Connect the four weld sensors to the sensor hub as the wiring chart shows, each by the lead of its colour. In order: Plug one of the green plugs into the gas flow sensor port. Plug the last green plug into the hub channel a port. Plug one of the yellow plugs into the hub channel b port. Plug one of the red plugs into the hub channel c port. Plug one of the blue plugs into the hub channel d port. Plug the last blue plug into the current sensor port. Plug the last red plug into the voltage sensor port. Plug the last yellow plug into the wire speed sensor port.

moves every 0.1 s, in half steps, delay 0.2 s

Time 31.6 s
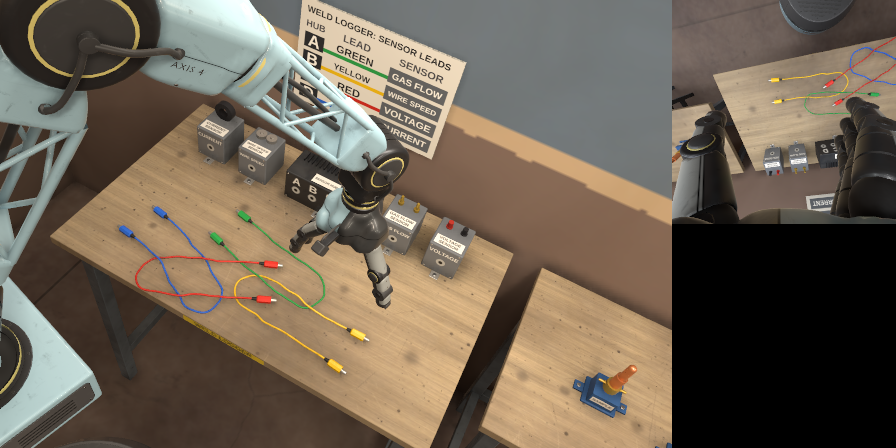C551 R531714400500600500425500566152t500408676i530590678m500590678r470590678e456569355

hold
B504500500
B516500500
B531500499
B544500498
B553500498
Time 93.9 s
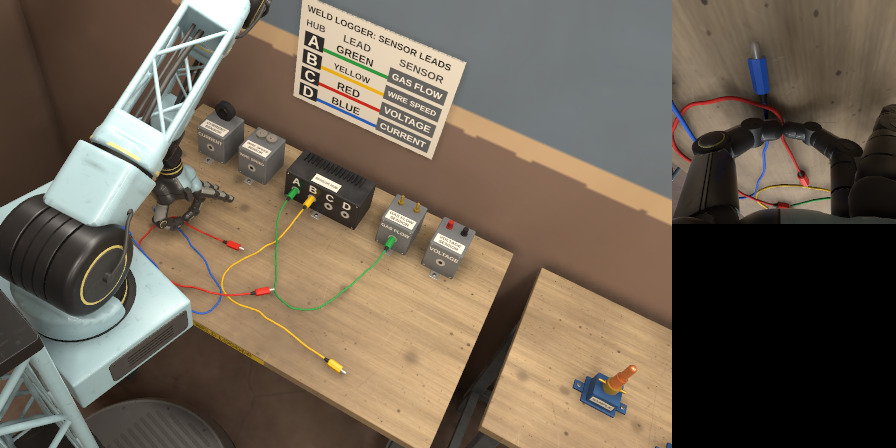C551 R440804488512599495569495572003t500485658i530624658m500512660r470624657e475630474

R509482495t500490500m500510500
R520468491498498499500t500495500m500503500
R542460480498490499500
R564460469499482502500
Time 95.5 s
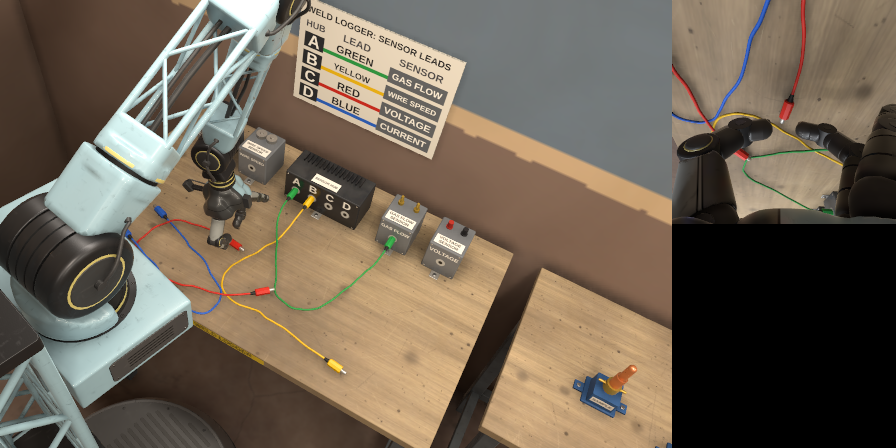C551 R472792472512599498534498594028t500474658i530623659m500525660r470625657e490613455

hold
R500508503500510500500
R501518506500522500500
R501528508500528500500
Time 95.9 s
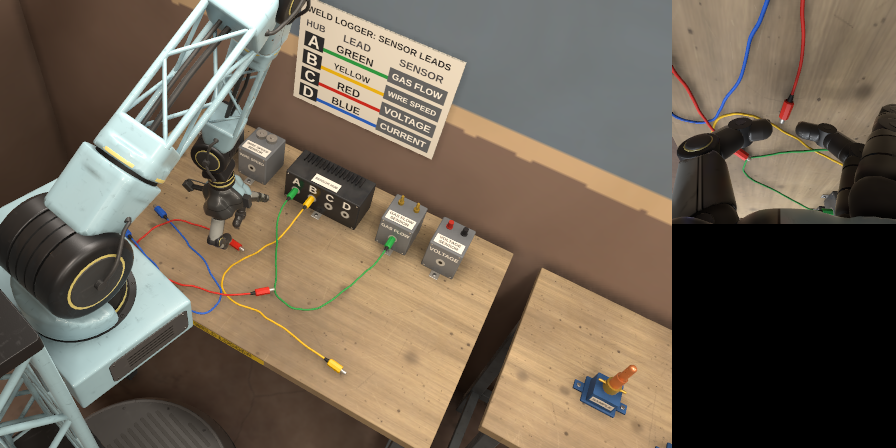C551 R472793473512599497537498593028t500473658i530623659m500525660r470625657e491614455

R501534508500528500500
R502538507500520500500
R500540503500514500500
R502536501
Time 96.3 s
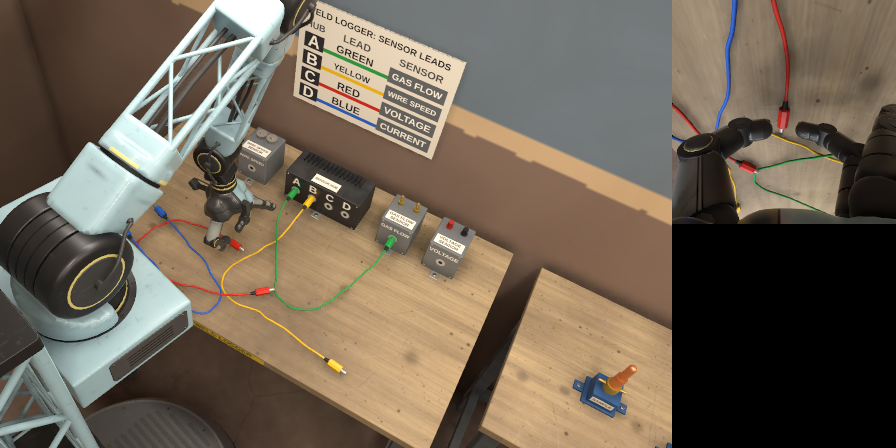C551 R473800474511599495554498584028t500474658i530623659m500525660r470625657e493621459

R500528500
R500516500
hold
Ri500502498
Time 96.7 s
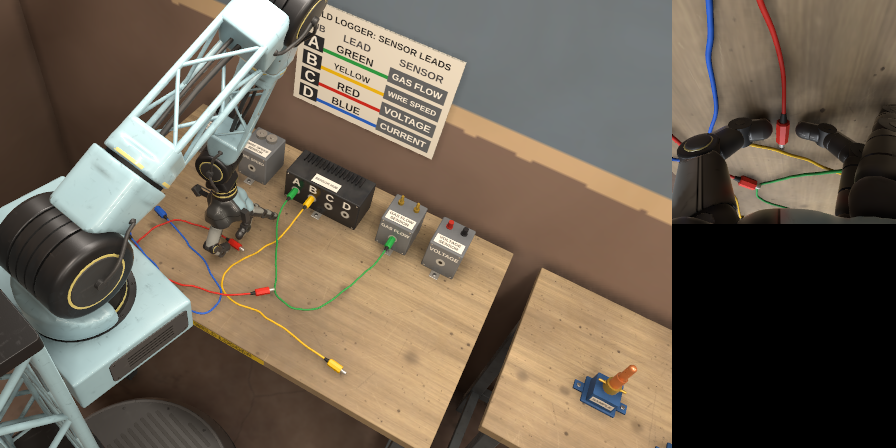C551 R473806474511599494556498583028t500474657i530623658m500525660r470625657e495627461

Ri500503497
Rt500500501i500502498
hold
Rt500502501m500499501
Rt500505500i500502498m500495500
hold
Rm500495500
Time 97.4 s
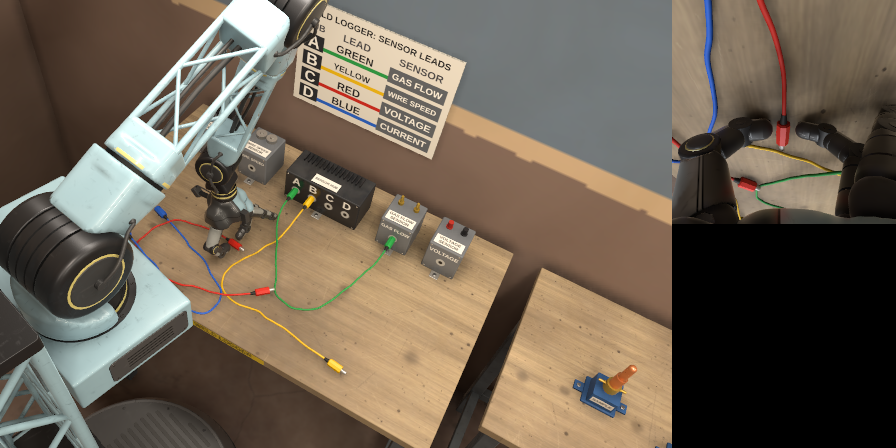C551 R473806474511599495556498583027t500474658i530623659m500524660r470625657e495627461

Rt500503500m500495500
Rt500503500m500495500
Rm500495500
Rt500499500m500499500
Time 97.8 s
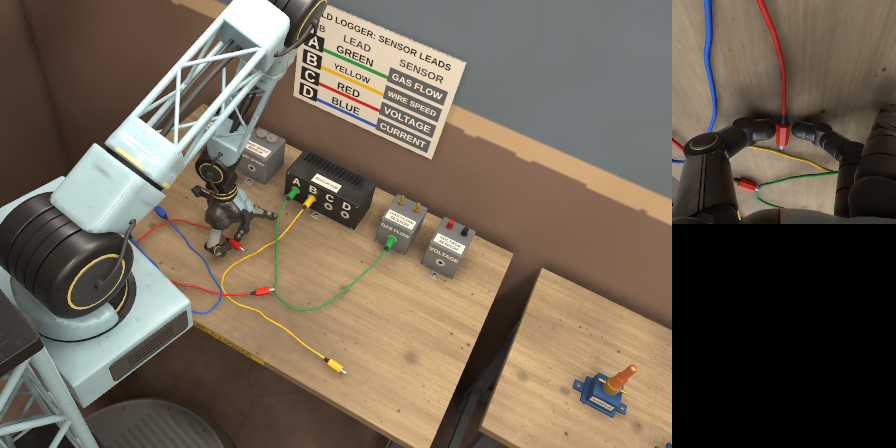C551 R473806474511599495556498583016t500479658i530623659m500518660r470625657e495627461

Rt500505497i500500499m500490495r500497503
Rt500512493i500497503m500480487r500493506
R500498500t500518489i500493505m500472481r500493506
R501482498t500517490i500491507m500474483r500492506
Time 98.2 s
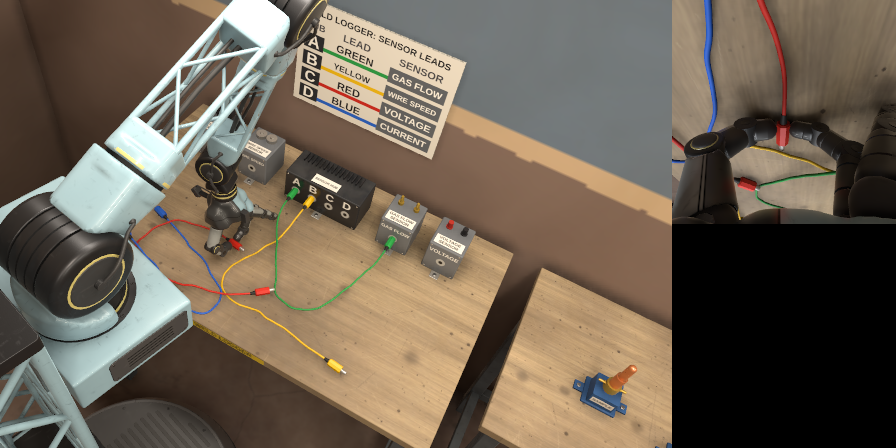C551 R473806475511599495556498583011t500480657i530621660m500514659r470623659e495627461

R503464500500498500500t500518490m500473483r500492506
R516440503504486498500i500492506r500492506e492440468
R529424506508472496500i500492505r500492505e490424456
R546430509512458494500i500492505r500492505e504430447
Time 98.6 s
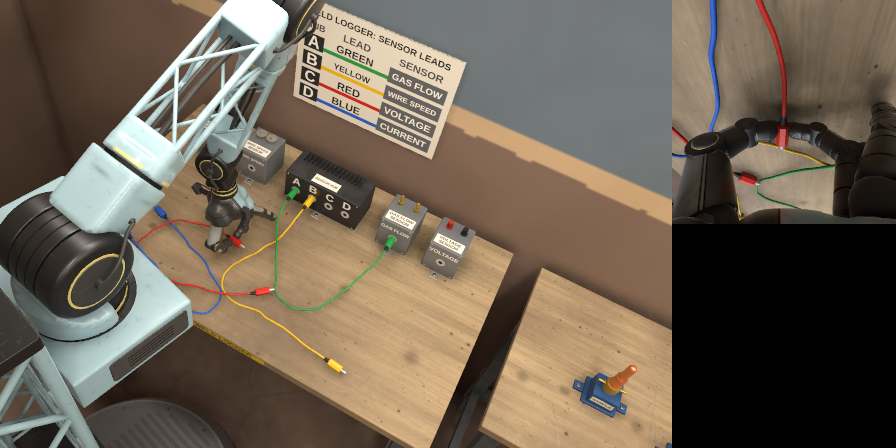C551 R473801475512599496555497584010t500481657i530613666m500514659r470614665e493620457

R554448513515448494500i500493504r500492505e525450441
R558466514517444495500i500493504r500492505e553472432
R558474514518446497500i500494503r500492505
R557480513518448500500i500494503r500494503
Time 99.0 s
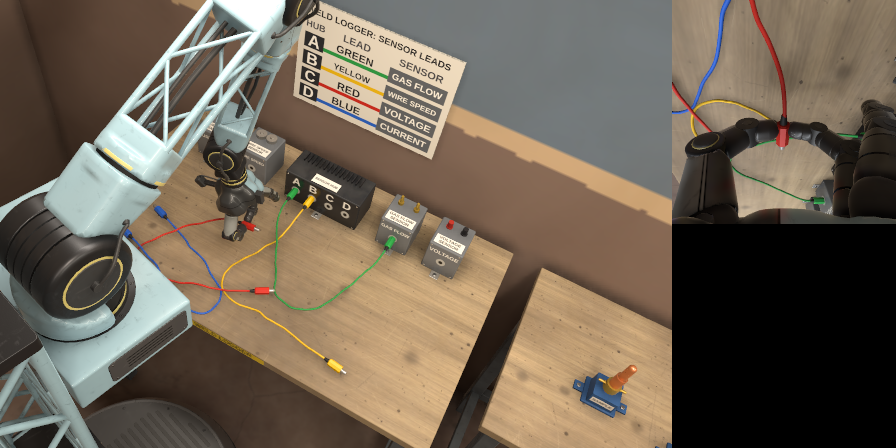C551 R483787477515598509524487596009t500482657i530605672m500514659r470605671e498608445

R555488511519448502500
R554494513520448504500i500496502
R557500513521448506500i500496501r500498501
R557502513519446508500
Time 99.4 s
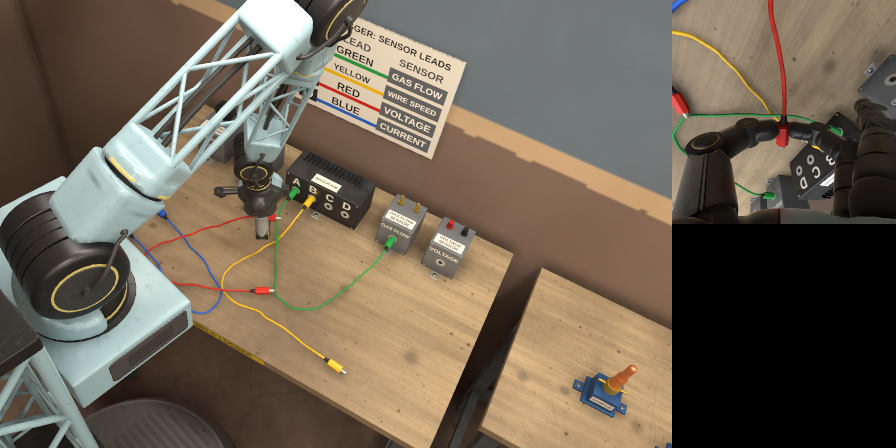C551 R495784480508596526486475596009t500482657i530598675m500514659r470598675e513609428

R561504514519444508500
R563506515520442511500
R565512515519440515500
R568518514517440517500e579592407
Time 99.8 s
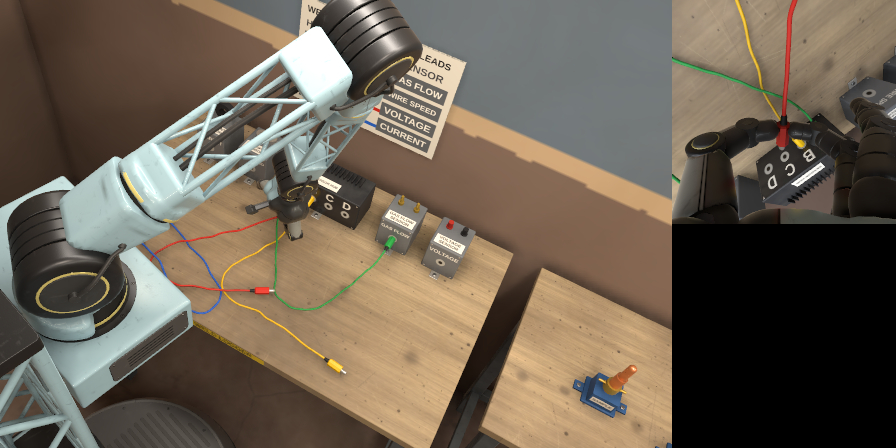C551 R507784483491592538451462579009t500482657i530595676m500514659r470596676e530617408

R566532520515446517500e566604438
R561546529511454514500e554614472
R544552531507470511500e536598501
R525546523503488505500e518566512
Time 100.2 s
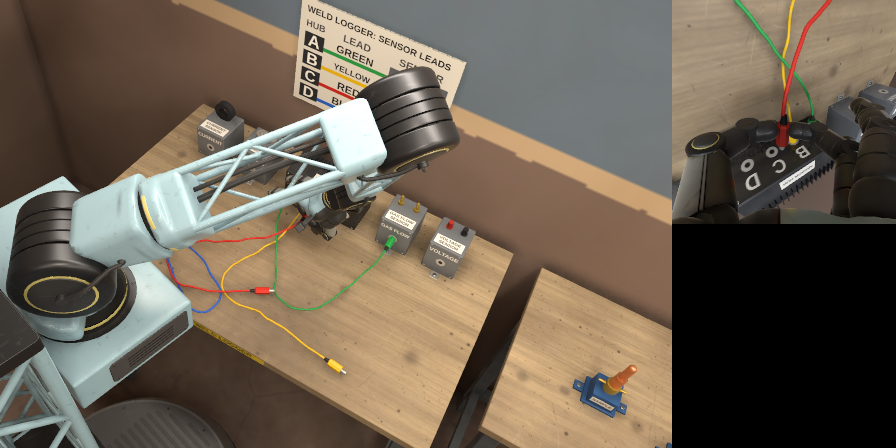C551 R520789487465585538429449548009t500482657i530595676m500514659r470596676e543637396

R507526516
R502510507
hold
hold
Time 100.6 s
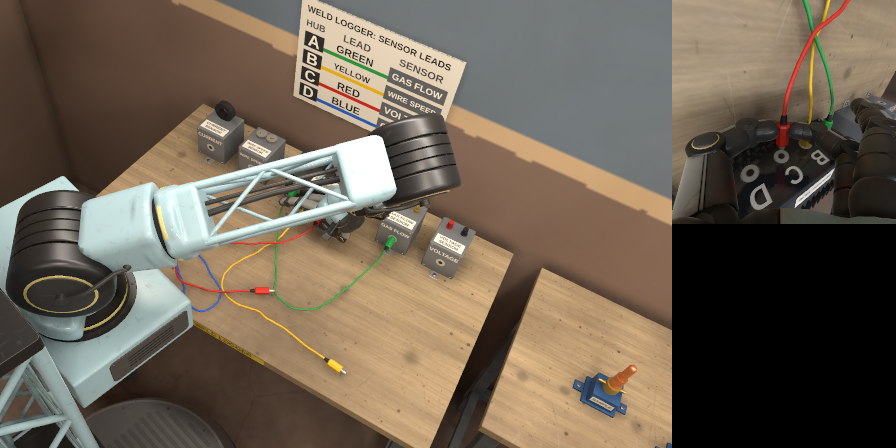C551 R525796491458583536426445540009t500482657i530595676m500514659r470596676e546646398

hold
hold
Ri500504499r500504498
Ri500514493r500516490
Ri500518490r500517490
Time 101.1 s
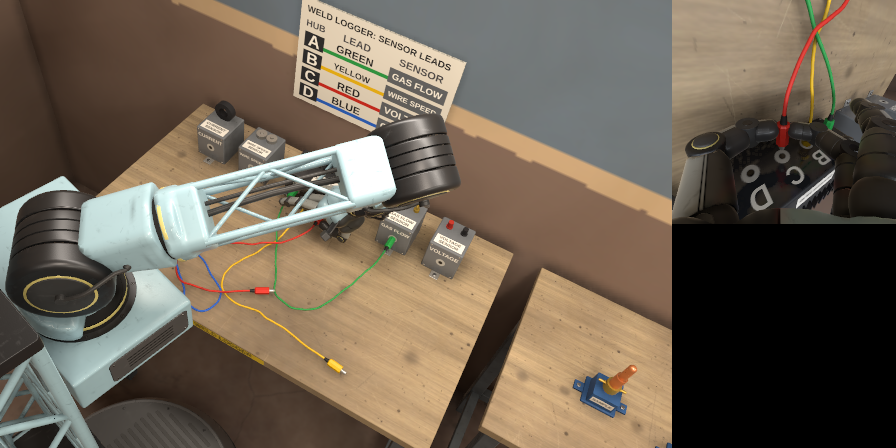C551 R525797491458583536426446540009t500482657i530597675m500514659r470598675e546646397

Ri500517489r500517489
Ri500517488r500516488
Ri500513490r500514489
Ri500510492
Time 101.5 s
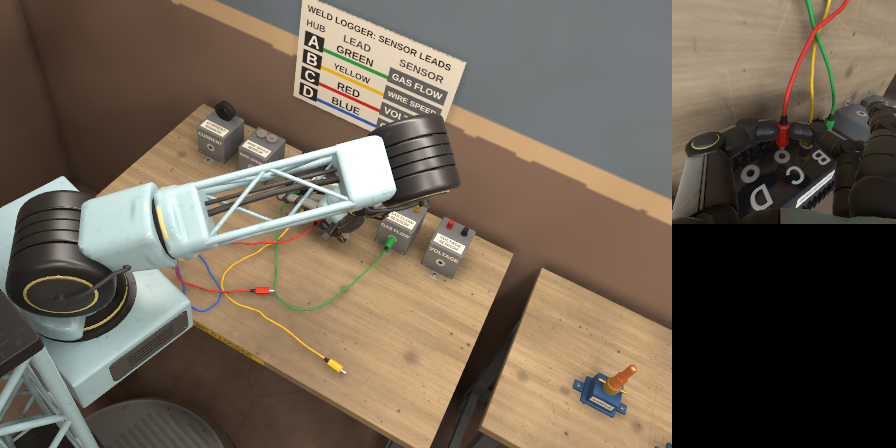C551 R525797491458583536426446540009t500482657i530615664m500514659r470616664e546646398

Ri500506495
hold
hold
R500500503
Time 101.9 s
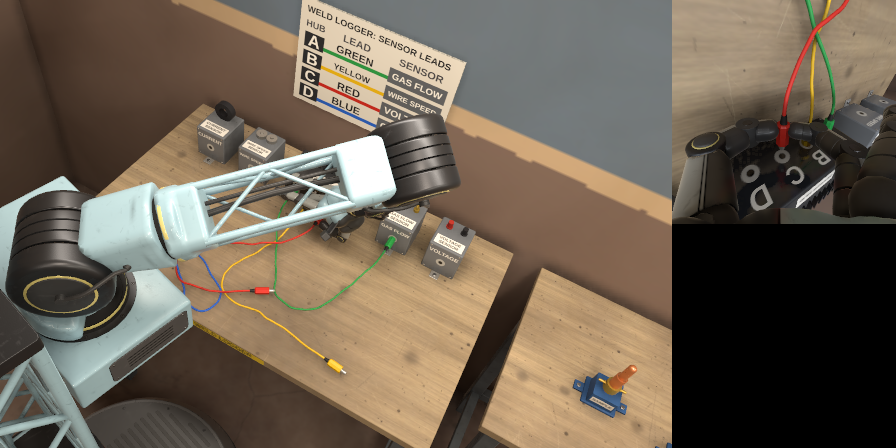C551 R525797491458583536426446540009t500482657i530626655m500514659r470626656e546646398

R501500506503500500500
R502498510504500498500
R505498509
R505500509
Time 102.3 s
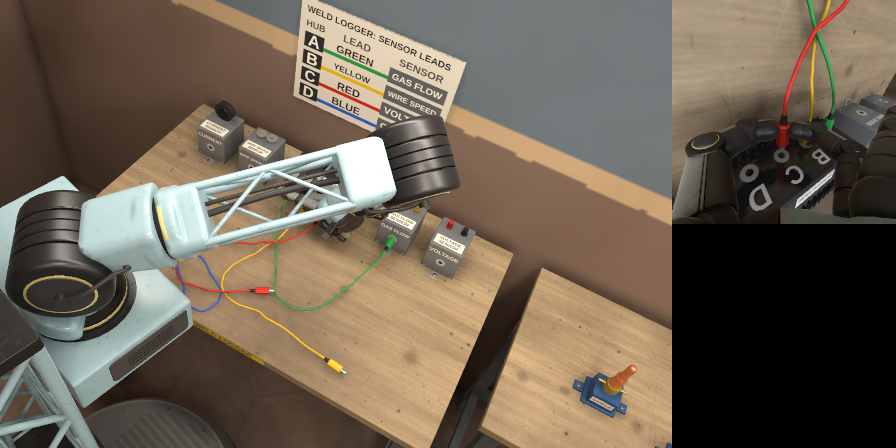C551 R525796492459583538426445539009t500482657i530626655m500514659r470626656e546647397

R504500511
R505500509
R505498509
R504500508
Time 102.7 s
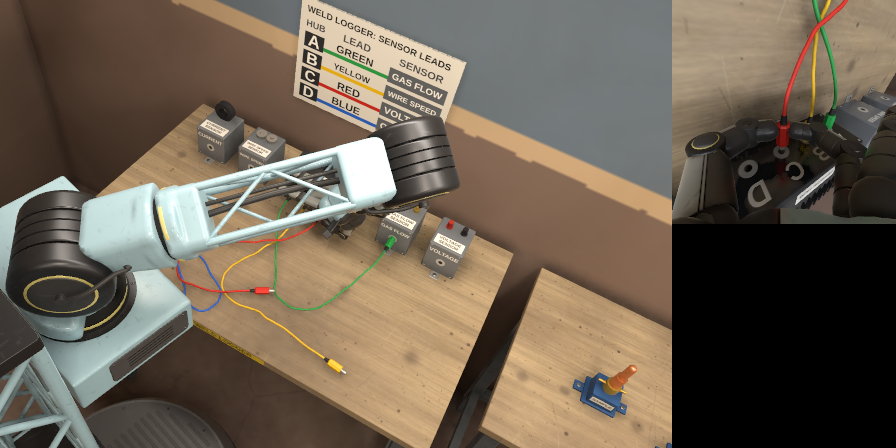C551 R526797494459583538426445539009t500482657i530626655m500514659r470626656e546647398

R504500511
R505500509
R505498509
R505498509
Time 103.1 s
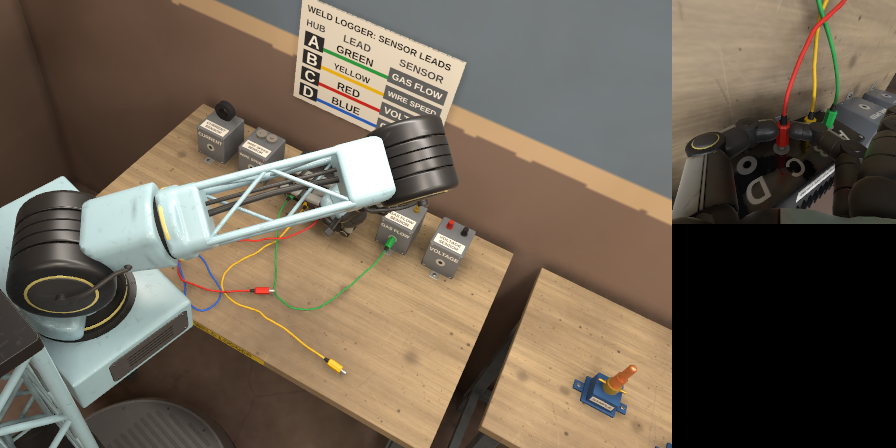C551 R527797496459583538426445539009t500482657i530626655m500514659r470626656e546648400

R506500512
R507500513
R509498515
R510498516
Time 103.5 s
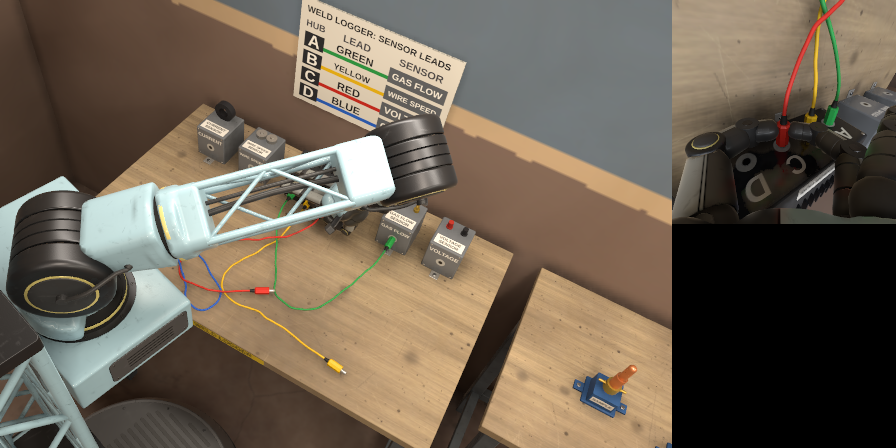C551 R528797497459583538426445539009t500482657i530626655m500514659r470626656e545649401

R510500519
R507500516
R500500500500500500500
R500500500
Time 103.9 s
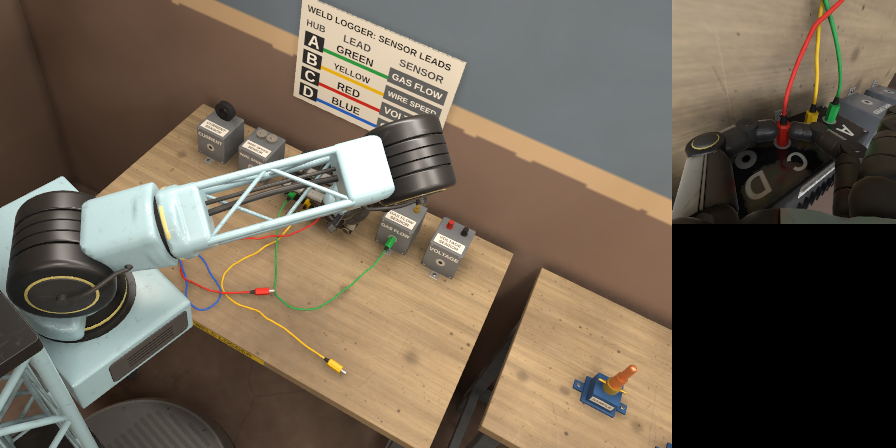C551 R528797498459583538426445539009t500482657i530626655m500514659r470626656e545649401

hold
hold
hold
hold
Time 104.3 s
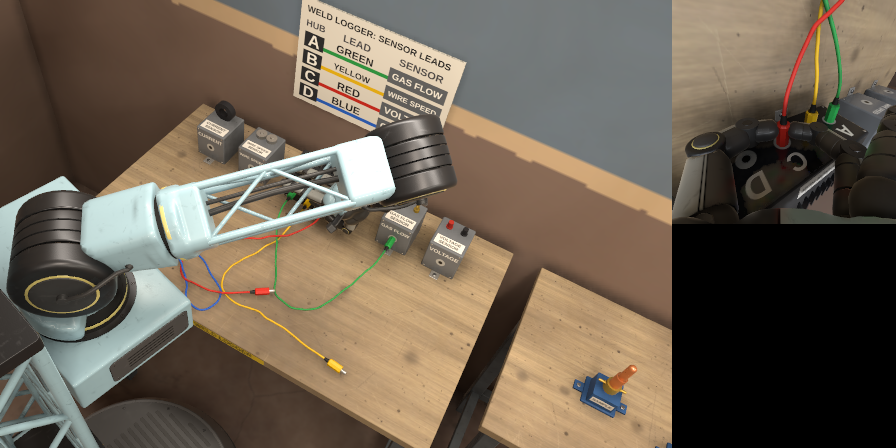C551 R528797498459583538426445539009t500482657i530626655m500514659r470626656e545649401

R500498500
hold
R500500497
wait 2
R500498497t500509495m500485492
Rt500500501m500499500
R500498497t500499500m500499500
R501496496m500500499
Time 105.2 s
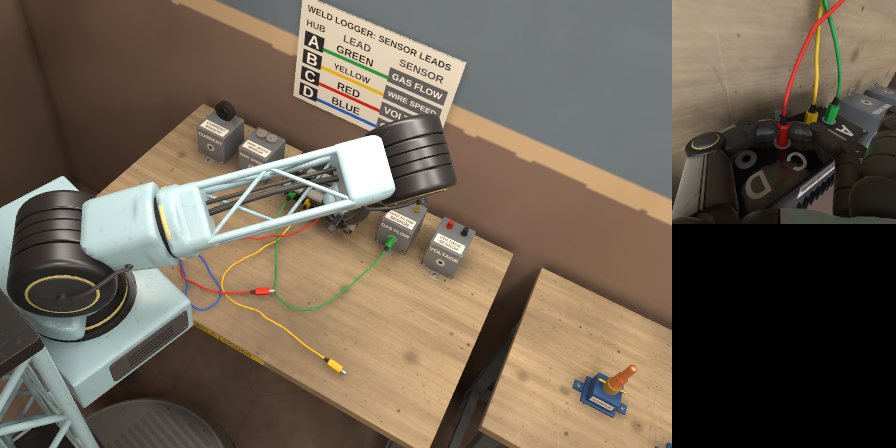C551 R528797498459583538426445539011t500481657i530626655m500515660r470626656e545649401

R504486488t500499499m500500499
R506472479500500497500m500500499
R500454462496500489500t500495499m500504499
R482446449493496484500t500494500i500499501m500508500r500499501
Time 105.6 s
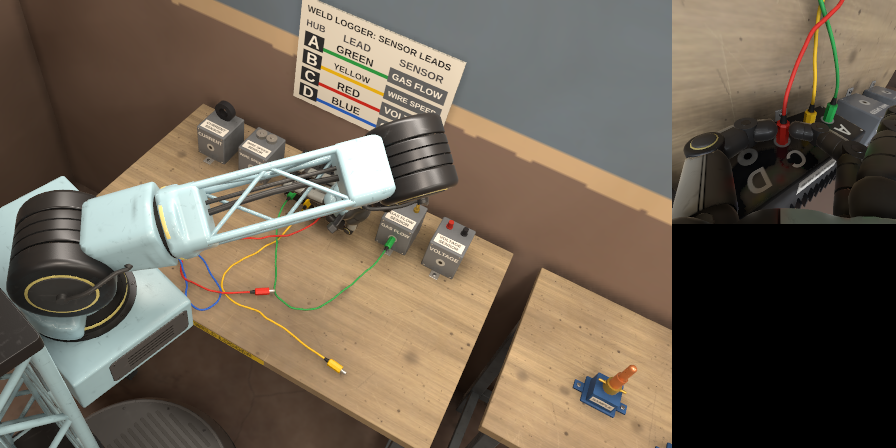C551 R529794496459583538426446539013t500480657i530626655m500516659r470626656e545646399

R448452460491486482500t500495501m500507501
R415468478490474484500m500505501
R399484495491466485500i500499501
R394494504494462488500
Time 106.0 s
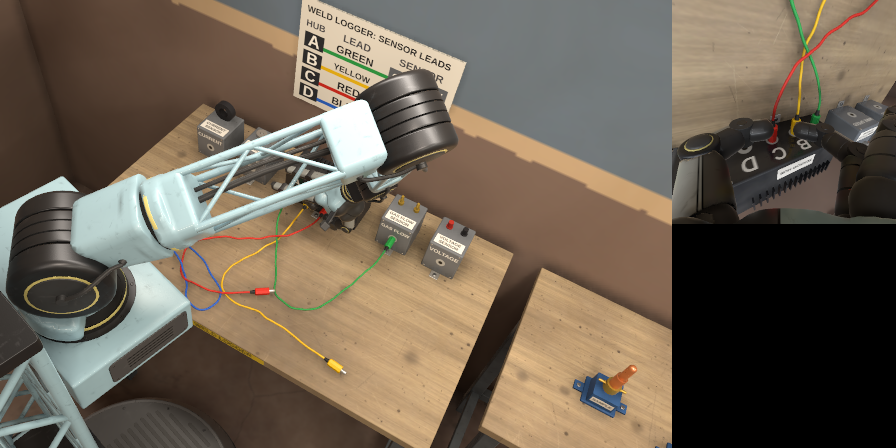C551 R520784487467589530416457534025t500474657i530626656m500523660r470625656e537627403

R394498504495462491500
R394498504495462491500
R393500505496462489500
R394500507499462489500
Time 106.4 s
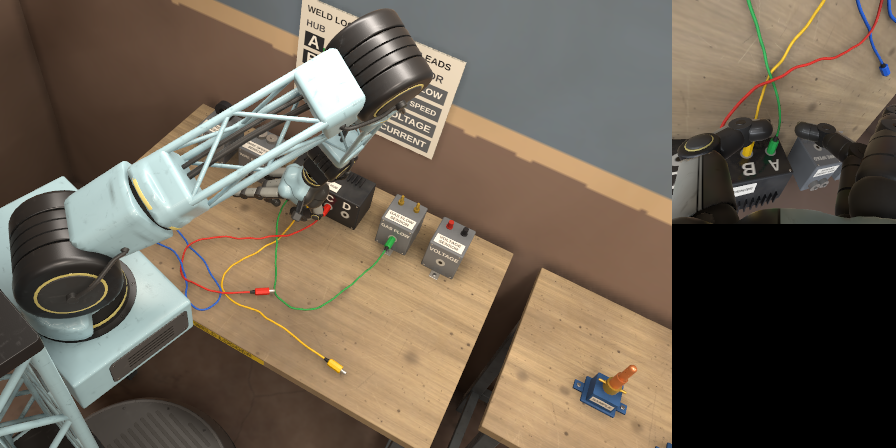C551 R497784488468593518407466511027t500474658i530625657m500524660r470625656e526619419

R395500505499462489500
R395500505499464489500e411470587
R393500505500464490500e402472585
R395500505502462488500e404478577
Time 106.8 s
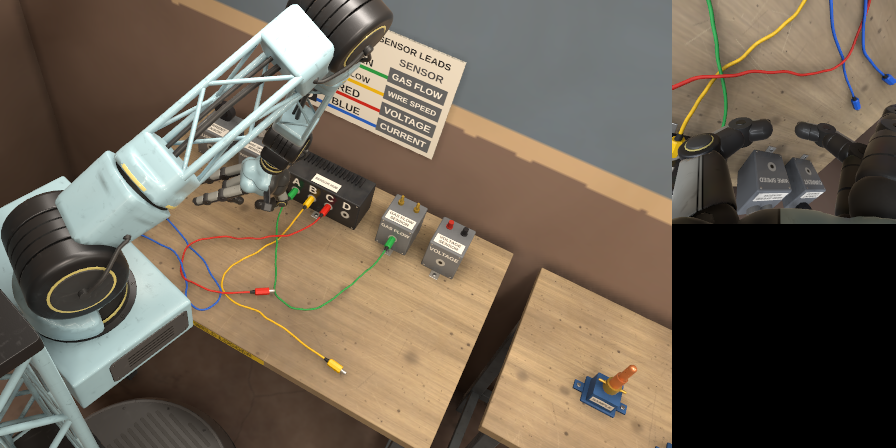C551 R475784489472596509405474485027t500474658i530625657m500524660r470625656e510613437

R397500504502462488500e407482566
R395500502503464490500e408486562
R395506505503464490500e407492561
R399512503503464490500e401498561
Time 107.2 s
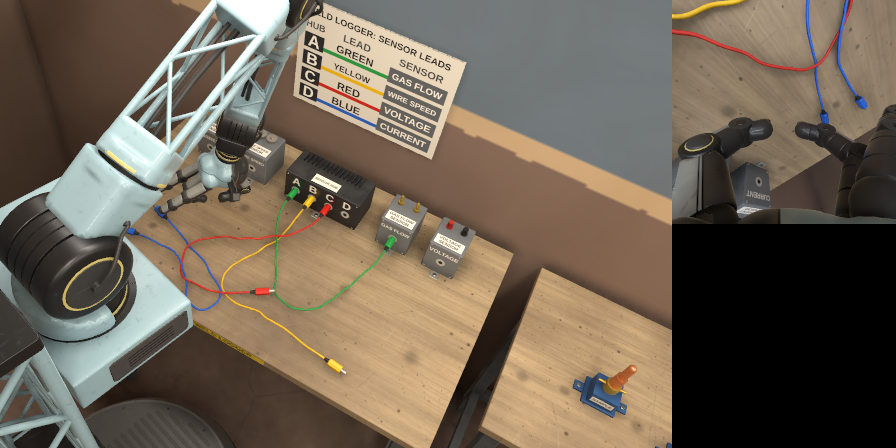C551 R453784490478597504411482459027t500474658i530625657m500524660r470625656e490609452

R408522505503468493500e400506560
R418528506505472494500e399512557
R431530503505476494500e403514550
R445526501504480495500e409512539
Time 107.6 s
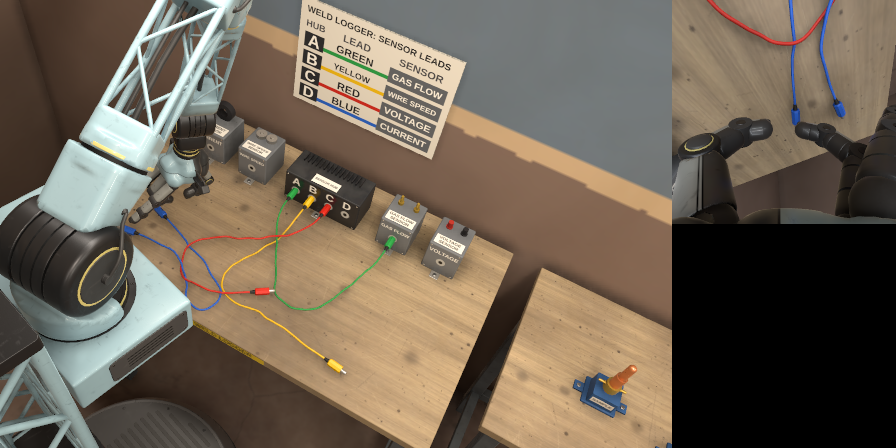C551 R431789492484599502424489436027t500474658i530625657m500524660r470625656e470611465

R463518501503488497500e430508526
R484508500501494498500e464502512
Re489500504
hold
